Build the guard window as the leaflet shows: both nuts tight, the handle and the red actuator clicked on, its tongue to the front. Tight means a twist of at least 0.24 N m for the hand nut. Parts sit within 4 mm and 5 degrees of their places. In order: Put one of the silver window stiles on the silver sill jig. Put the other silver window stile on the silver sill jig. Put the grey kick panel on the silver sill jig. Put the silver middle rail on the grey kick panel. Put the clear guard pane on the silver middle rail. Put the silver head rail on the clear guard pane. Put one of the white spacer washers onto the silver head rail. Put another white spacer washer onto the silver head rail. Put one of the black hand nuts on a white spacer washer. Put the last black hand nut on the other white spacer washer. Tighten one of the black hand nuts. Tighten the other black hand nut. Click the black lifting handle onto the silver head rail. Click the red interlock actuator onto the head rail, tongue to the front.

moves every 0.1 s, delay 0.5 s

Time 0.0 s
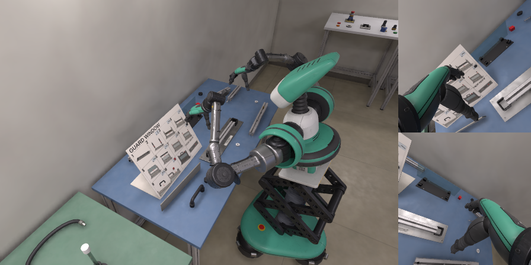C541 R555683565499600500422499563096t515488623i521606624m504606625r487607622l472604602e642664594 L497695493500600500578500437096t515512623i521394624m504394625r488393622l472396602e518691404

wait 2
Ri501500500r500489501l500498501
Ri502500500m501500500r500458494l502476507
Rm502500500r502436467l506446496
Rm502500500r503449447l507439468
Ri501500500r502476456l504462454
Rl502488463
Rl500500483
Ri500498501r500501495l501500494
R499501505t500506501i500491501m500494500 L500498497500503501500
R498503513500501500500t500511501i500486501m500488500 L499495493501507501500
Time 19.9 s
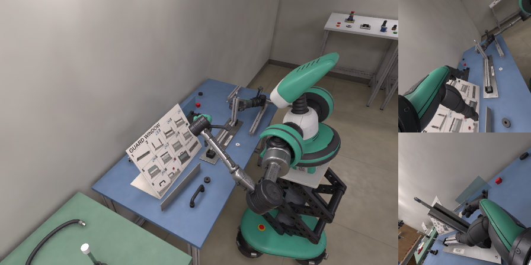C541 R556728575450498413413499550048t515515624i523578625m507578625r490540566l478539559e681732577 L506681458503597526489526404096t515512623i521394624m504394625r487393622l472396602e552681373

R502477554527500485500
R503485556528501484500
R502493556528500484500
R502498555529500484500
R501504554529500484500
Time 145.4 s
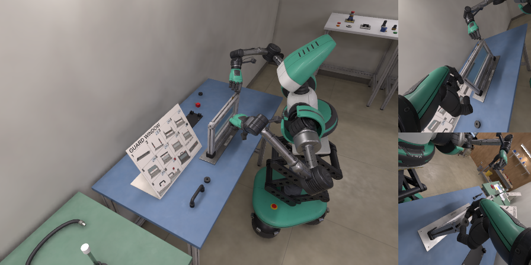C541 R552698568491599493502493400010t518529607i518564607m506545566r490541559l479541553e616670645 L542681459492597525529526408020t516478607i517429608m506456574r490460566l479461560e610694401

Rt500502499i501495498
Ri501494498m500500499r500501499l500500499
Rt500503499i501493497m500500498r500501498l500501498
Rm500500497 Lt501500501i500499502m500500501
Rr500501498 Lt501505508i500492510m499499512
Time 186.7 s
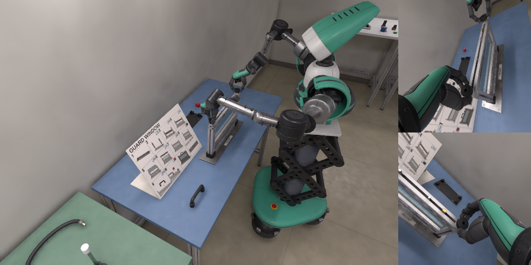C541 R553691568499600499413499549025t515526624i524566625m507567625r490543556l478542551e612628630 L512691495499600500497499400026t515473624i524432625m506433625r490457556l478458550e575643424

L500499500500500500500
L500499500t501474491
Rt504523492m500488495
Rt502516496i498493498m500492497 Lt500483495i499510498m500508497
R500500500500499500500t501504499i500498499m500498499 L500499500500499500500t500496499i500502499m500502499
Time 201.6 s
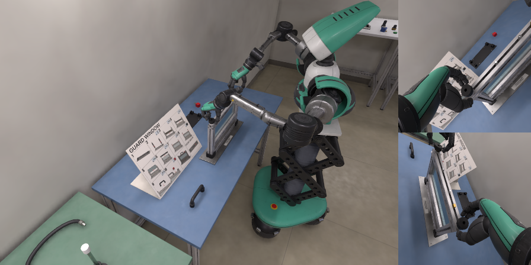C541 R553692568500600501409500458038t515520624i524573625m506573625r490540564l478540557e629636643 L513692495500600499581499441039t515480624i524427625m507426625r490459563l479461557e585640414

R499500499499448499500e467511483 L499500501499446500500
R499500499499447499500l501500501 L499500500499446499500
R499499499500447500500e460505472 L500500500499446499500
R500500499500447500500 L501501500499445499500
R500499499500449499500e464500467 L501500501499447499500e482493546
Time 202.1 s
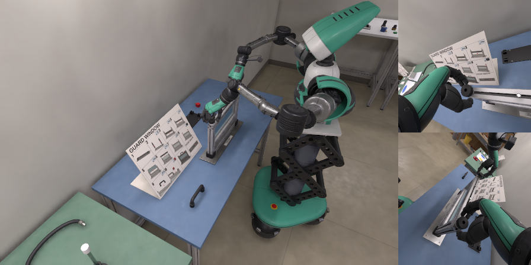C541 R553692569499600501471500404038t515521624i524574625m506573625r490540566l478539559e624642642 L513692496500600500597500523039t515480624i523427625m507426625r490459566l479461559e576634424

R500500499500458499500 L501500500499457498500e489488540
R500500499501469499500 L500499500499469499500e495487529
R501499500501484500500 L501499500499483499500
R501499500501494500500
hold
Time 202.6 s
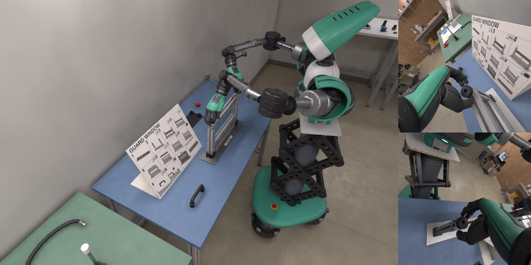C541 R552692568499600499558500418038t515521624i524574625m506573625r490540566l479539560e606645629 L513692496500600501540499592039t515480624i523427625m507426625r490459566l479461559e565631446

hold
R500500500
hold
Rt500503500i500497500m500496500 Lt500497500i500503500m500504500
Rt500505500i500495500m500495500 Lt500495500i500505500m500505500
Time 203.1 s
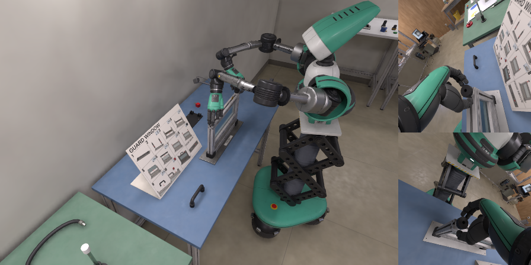C541 R552691568500600499578500438038t515521624i524574625m506573625r490540566l479539560e601645623 L513692496501600500512500599039t515480624i523427625m507426625r490459566l479461559e563628453

Rm500495500 Li500505500m500505500
Rt500504500i500495500m500495500 Lt500496500i500505500m500506500
Rt500499500i500495500m500499500 Lt499500500i500501500m500501500
Rt501505499i499498500m500497499 Lt500489498i500505499m499505498r500500498l500500499
Rt502517496i498494498m500493497r500500498l500500498 Lt502478494i499510497m499509496r500500497l501500497
Rt503527491i498490496m500488495r500500497 Lt503471490i499513496m499513495
R500500500500502500500t503528491i498487496m499487495l501500497 L500499500500502500500r500500497
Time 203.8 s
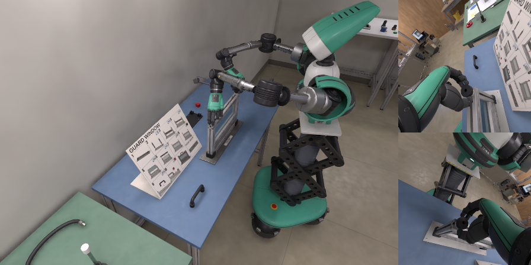C541 R552691568500600499578500438030t515524624i524569625m506569626r490540566l479539560e601645623 L513692496501600500512500599030t515476624i523431626m507431626r490459566l479461559e563628454

R500500500500511500500i498486496m499486495r500500497l501500497 L500499500500511500500t502472491i498514496m500514495r500500497l501500498
R500499501500523500500r500500497 L501499500500523500500t502473491l500500498
R501500501500537500500l500500498 L501499500500538500500i498515496r500500497l500500498e511493474
R501500501500547500500r499500497l500500498e532498531 L501499500501548500500i498514496l500500498
R502500501500552500500 L502499500501553500500t502474491i498513496r499500497l500499498
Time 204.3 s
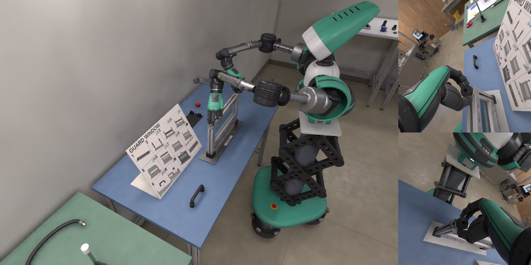C541 R552692568500600499578500438026t515527624i524568625m506568625r490540564l479539558e601645623 L513692496501600500512500599026t516473624i524433625m506432625r490459564l479461557e563628453

R501500501500553500500t502527490r500501497l500501498 L502499499501554500500t502476492m499513495l500499498
R502500500500554500500e539491525 L501499499500554501500t501477492i498512496m499512495r500499498e525509454
R502500500500553501500 L501499499500554501500t501477493m500512496r500499498l500499499
R502500500500551501500r499501498l500501498 L501499500501552500500i498512497m500511496l500499499
R501500499499549501500 L500499499501550500500
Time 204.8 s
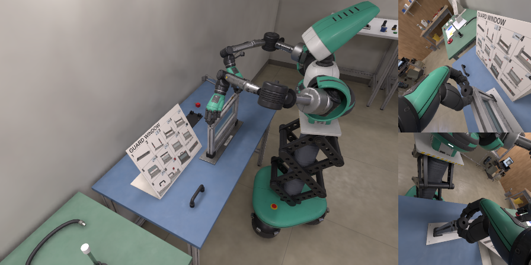C541 R552692569500600500533500406025t515527624i523568625m505567625r490540560l479539554e613644635 L513692496501600499564500577026t516474624i524433625m506433625r491460560l479461554e569625440

R501500499500548501500t504526491r499501499e514483503 L499499499501549500500t501476492m500512495r500499499l500499499e521516474
R501500499500547500500 L499499498501548500500
R501500499500546500500t504525492m500487495r500502499l500501500e494492495 L499499499501546500500t501477493m500511496r500498499
R500500499500545500500 L499499499501545500500
R500500499500545500500t503524492i499488497 L498499499501545500500
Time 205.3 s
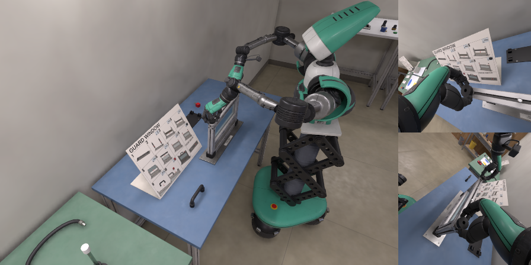C541 R553692569500600501446500416025t514527624i523568625m505567625r490541557l479541552e629640644 L513692496500600498600500496026t516474624i524433625m506433625r490459557l478459551e581633419

R500500499501546500500m500488495 L498499499501547499500
R500500499501548500500t503523492 L498499499501549499500
R500500499501551500500e460487469 L499499499501551499500t500478493e474514523
R500500499501551499500e461483464 L499499500501551499500
R500500499501543499500 L499499501501544499500
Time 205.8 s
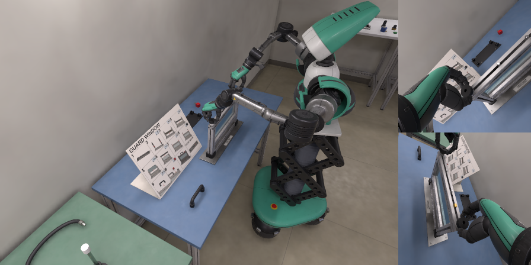C541 R553692568500600500402499480025t514527624i523568625m505567625r490543556l478542551e626635642 L513692495499600498565499424026t516474624i523433626m506433625r490457556l478458551e585638415

R500500499501532499500 L499499501500533499500t500477493
R501500499501518499500 L500499501500518499500
L501499501500507499500
Rt505524492
R501500500500500500500
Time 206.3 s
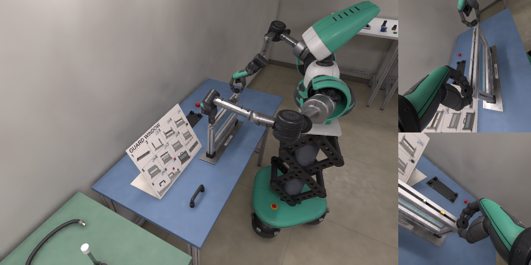C541 R553692568499600499420500560025t514527624i524567625m505567625r490543556l478542551e609628628 L512692495498600500484500401026t516474624i523433626m506433625r490457556l478458551e573643426

hold
hold
R500500500500499500500t502513497i499494499m500494498 L500499500500499500500t500488497i499506498m500506498
R500500500500497500500t499500500i500499500m500500501e502496500 L500499499499497500500t501500500i500501500m500501500
R500500500500489500500t500499500i500501500m500501500 L500499499499489500500t500501500i500499500m500499500
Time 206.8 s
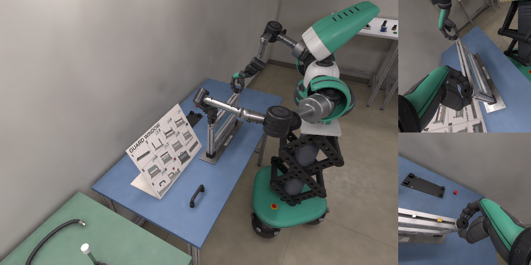C541 R553692567499600500435499576025t514527624i524567625m505567625r490543556l478542551e605629624 L512692495499600501462501407026t515474624i523433626m506433625r490457556l478458551e570644430

R500500501500480499500t500499500i500502500m500502500 L501499500500479500500t500501500i500498500m500498500
R500500501500466499500t500499500i500502500 L501500500500465500500t500501500i500497500m500498500e522496473
R501500501500455500500t499498500i500503500m500503500 L501500500500454500500t500502500i500497500m500497500
R501499501499450501500t500495500i500503500m500505500r500498504l501498502e539511533 L501499500500449500500t500504500i500495500m500496500r500502504l500501503
R501499501499451501500m501503500l500499503 L502499501501449501500
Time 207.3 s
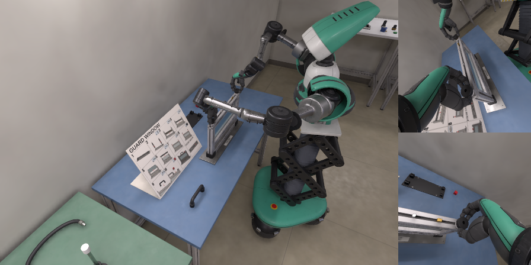C541 R553692568499600500432499574027t514525624i524568625m505568626r490543556l478542551e607627625 L512692495500600500465500406029t515476625i524433626m506432626r490457556l478458551e571644429

R500499501499452501500t501497500r500498507l501498505 L502499501501451501500t500502500i500498500r500502507l501502506
R500500501499453500500t501500500i499501500r500500504l500499503 L501500501500453500500r500500504l500501503
R499499501499454500500r500500504 L500500501500453500500r500500504l500500503e503490500
R499499501499454500500r500500502l500500502 L500500501500453500500l500500502
R499500501499454500500r500500502 L500500501500452501500r500500502
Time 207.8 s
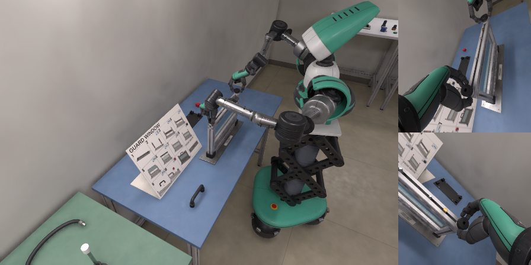C541 R553692568500600500401500515036t514521624i524572625m505573625r490542557l478541552e622632639 L512692495500600499534499406037t515479625i524427626m506427626r490458558l478459552e582641416

R499499501499453500500r500500502e493510499 L500500501499451500500r500500502
R499499501499452500500l500500502 L499500501499450500500l501500501
R499499500499450500500r500499501 L499500500499449500500r500501501e473483536
R499500499499448500500r500499501l501500501 L499500500499447500500
R499500499499446500500 L499499500498446499500l500501501
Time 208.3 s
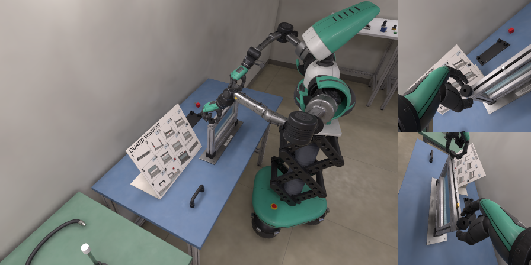C541 R553692568500600501421501439038t515520624i523573625m506573625r490541564l478540557e629638644 L513692495500600500592500461039t515480625i524426626m506426626r490459564l478460557e583638416

R499500499499446499500l501499501e461507473 L500500501499445499500e474493548
R499499499500447499500 L500500501499445499500
R499499499501449500500 L500500500499447499500e482496545
R500500499501457500500 L501501500499456498500e488491540
R500500499501468499500 L501499500499467499500e494488531
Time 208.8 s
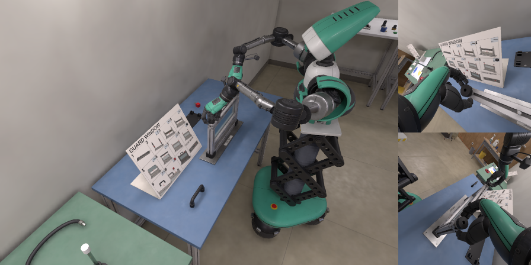C541 R552692568499600500496500400038t515521624i523573625m506573625r490540566l478540559e617644638 L512692496499600501588500547039t515480625i524426626m506426626r490460566l479460559e571632432

R501499500501482499500 L502498500499482499500
hold
hold
L500500500500500500500
hold
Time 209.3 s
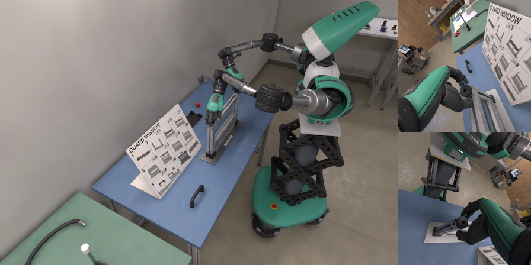C541 R552692568499600499571500430038t515521624i523573625m506573625r490540566l479539560e602645624 L512692496500600500522500598039t515480625i524426626m506426626r490460566l479461559e564628452

hold
Rt500505500i500495500m500495500 Lt500494500i500506500m500506500
hold
Rt500505500i500495500m500495500 Li500506500m500506500
Rt500504500m500495500 Lt500499500
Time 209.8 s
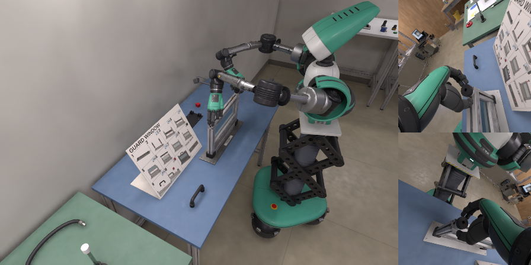C541 R552692568500600500578500438038t515521624i523573625m506573625r490540566l479539560e600645623 L513692496501600500512500599039t515480625i524426626m506426626r490460566l479461559e563628454

Rt500505499i500497499m500497499 Lt501489498i499505499m500505498r500500499l500500499
Rt501516496i499492498m500493497r500500497l500500498 Lt502478494i499510497m499509496r500500497l501500497
Rt502526491i499487496m499488495l501500497 Lt503471489i498514495m499513494
Rt503527491i498486496m499487495r500500497 Lt503472490r500500497l501499497
R500500500500505500500t502527491i498485496m500486495r500500497l501501497 L501499500500506500500t503472490i498515496m500514495r500500497l501499498
R500500500500515500500r500500497 L501499501500516500500l500500498
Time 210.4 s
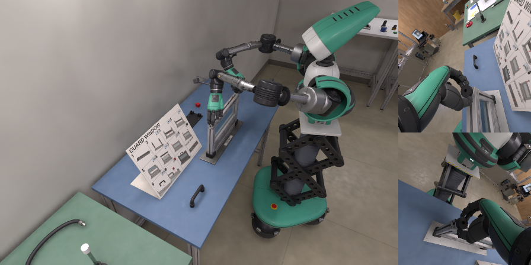C541 R552692568500600500578500438028t515525625i524569625m506568626r490540566l479539560e600645623 L513692496501600500512500599028t515475625i524433626m506432626r490460565l478461559e563628454

R501500501500529501500r500500497l500500498e518498520 L501499501500529500500r500500497l500500498e509491482
R501500501500542501500r500500497l500500498 L501499500500542500500t502473491i498514496m500513495l500500498
R501500501500550500500e535496532 L501499499500551500500t501476492i498513496m500512496r500499497l500499498
R501500501500553500500t505526491i498487496m499487495r500501497l500501498 L501499499501554500500t501477493i498512496m500511496l500499498
R501500501500553500500t506525492l500501498 L501499499501554500500t501479494i498511497m500510497
R501500500500553501500t506524492i498488496m499488495e539490524 L501499499501554500500t500480494i499510497r499499498l500499499e526511454
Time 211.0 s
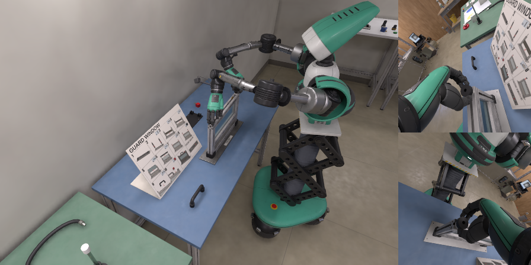C541 R552692568500600500569500428025t514527624i524567625m507567625r490540561l479540555e604645627 L513692496501600500526500597025t516473624i524433626m506433625r491460561l479460555e565626450

R502500500500552501500i498488497r500501499l500501499 L501499499501553501500t500481494l500499499
R502500500499551501500m500489496l500501499 L501499499501551501500m500509497r499499499
R501500500499549501500t504525492m500488496r499501499 L500499499501550500500t500481495r500498499e523516470
R501500499500547501500 L500499499501549500500t500479494i498511497m499510496
R501500499500546500500 L499499499501547500500t501478493m499511496
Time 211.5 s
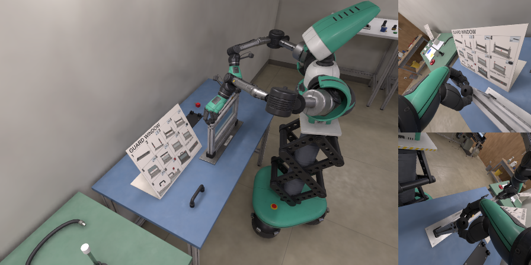C541 R552692568500600501490501401025t514527624i524567625m506567625r490541557l479540552e621643641 L513692496501600499591500542026t516474624i524433625m506433625r491459558l479459552e575628429

R501500499500546500500t504524492i498487496r500502499e492493495 L499499499501546500500
R500500499501545500500 L498499499501545500500
R500500499501546500500t504523493m499489496 L498499499501546500500t501477493e491516503
R500500499501547500500 L498499499501548500500
R500500498501549500500 L498499499501550499500
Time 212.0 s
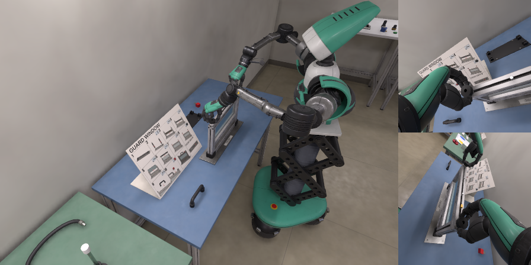C541 R553692568500600500418500443025t515527624i524567625m506567625r490542556l478542551e630636644 L513692495500600498590499456026t515474624i524434625m506433625r490457556l478458551e585635415

R499500498501551500500e458488465 L499499499501552499500
R499500499501548500500e462485462 L499499500501549499500
R500500499502539500500 L499499501501540499500
R500500499502526499500 L500499501500527499500
R501500500501513499500 L501499501500513499500
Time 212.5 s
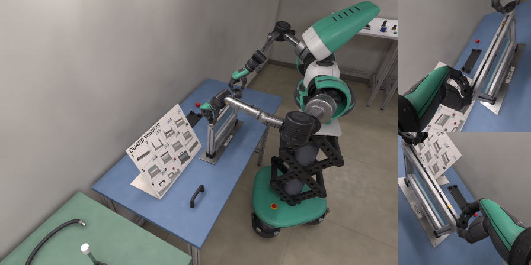C541 R553692568500600499402500519025t515527624i524567625m506567625r490543556l478542551e618632636 L512692495499600499529499404025t516474624i524433625m506433625r490457556l478458551e580641419

R501500500
hold
hold
R500500500500499500500t504519495i498490498m500491497 L500499500499499500500t500482495i498509498m500508497
R500500500500497500500t502507498i499496499m500497499 L500499500499497500500t500493498i499504499m500503499
